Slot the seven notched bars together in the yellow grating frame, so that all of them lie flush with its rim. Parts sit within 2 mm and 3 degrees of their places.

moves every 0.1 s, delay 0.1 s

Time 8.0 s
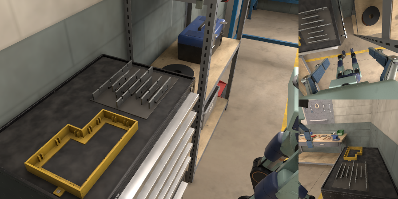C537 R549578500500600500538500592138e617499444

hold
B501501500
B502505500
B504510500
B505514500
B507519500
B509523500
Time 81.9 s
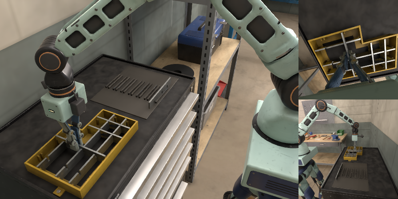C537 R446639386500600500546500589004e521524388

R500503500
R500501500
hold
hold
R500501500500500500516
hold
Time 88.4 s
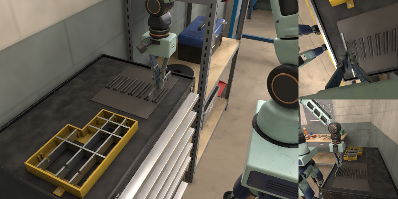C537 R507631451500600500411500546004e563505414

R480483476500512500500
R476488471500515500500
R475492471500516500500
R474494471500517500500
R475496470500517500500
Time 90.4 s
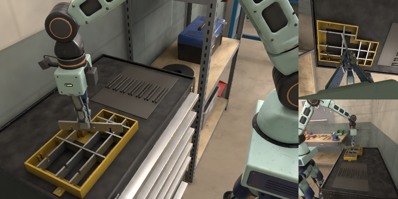C537 R453622388500600500511500599004e532515391

R477505473500515501500
R480505476500514501500
R483507479500512501500
R486509483500510501500
R489510488500508500500
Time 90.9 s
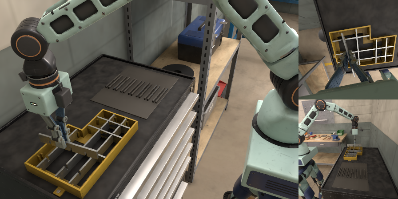C537 R441625374500600500538500593004e522523384

R493511492500505500500
R496510496
R499508498500501501500e497503503
Re499501504
hold
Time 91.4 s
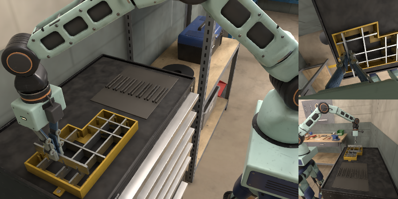C537 R438631370500600501546499589004e518527382

R500499500499500500500
hold
hold
R500500501
R500501502
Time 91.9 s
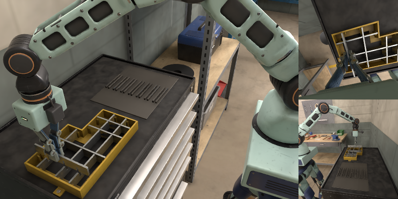C537 R438631370499600500546500589004e518527382

R500502501
R500502500
R500503500
R500504500
R501504500
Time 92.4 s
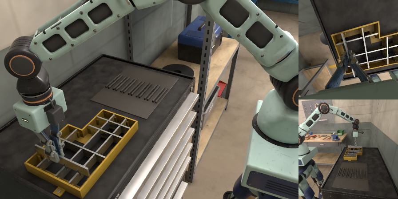C537 R437633371499600500546500589004e518528383

R501504500
R500505500
R500506500
R500505500
R501505500
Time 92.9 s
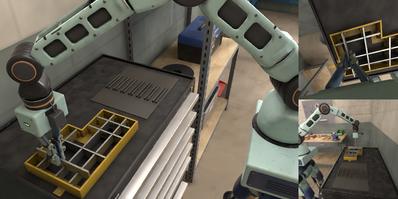C537 R438636371500600500546500589004e517529383

R501506500
R500506500
R500506500
R500506501
R500505501
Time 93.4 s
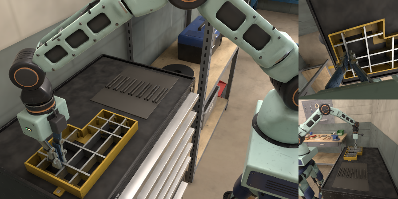C537 R438640371500600500546500589004e516530383

R500503500
R500501500
hold
hold
R500502500500500500516
hold
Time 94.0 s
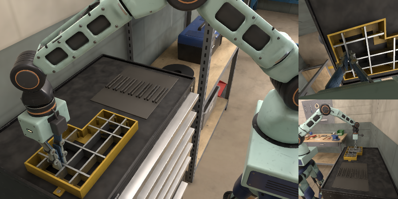C537 R438640371499600500546500589004e515530383

hold
hold
hold
hold
R500495500
R500489500
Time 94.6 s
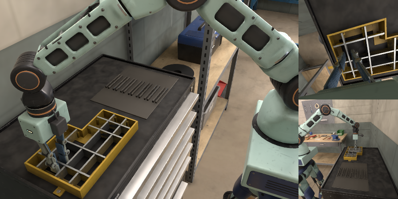C537 R438640371500600500546500589022e515530383

R500482500
R500479500500500499540
R501473500500500499540
R502469500500500500540
R505466500500500500540
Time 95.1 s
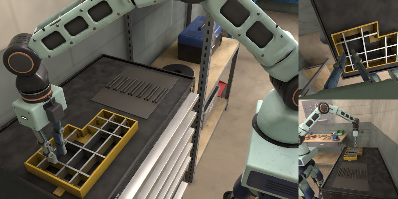C537 R438629371500600500546500589022e518527383

R508467500500500500540
R513469499500500500540
R518470499500500500540
R523473499500500499540
R525477498500500499540
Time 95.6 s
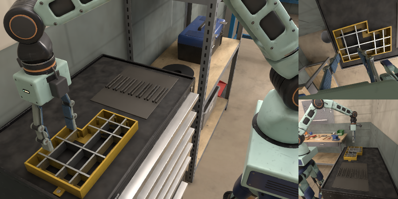C537 R445612370499600500546501589077e527518383

R523483498500500499540
R520487499500500499540
R515491500
R511493500
R506497500
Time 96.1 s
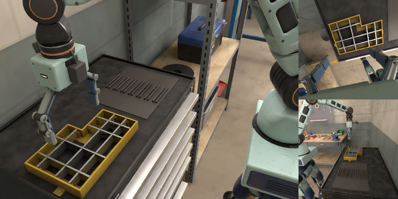C537 R455604370500600500546500589138e538510383

R502499500500500500500
hold
hold
hold
hold
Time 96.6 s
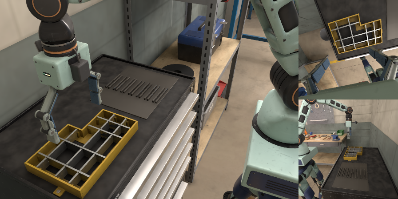C537 R456604370500600500546500589138e540509383

hold
hold
hold
hold
hold
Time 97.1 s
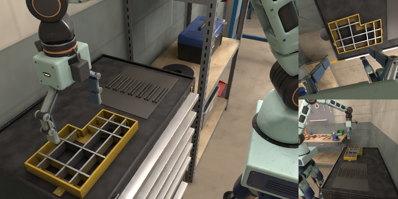C537 R456604370500600500546500589138e540509383

done
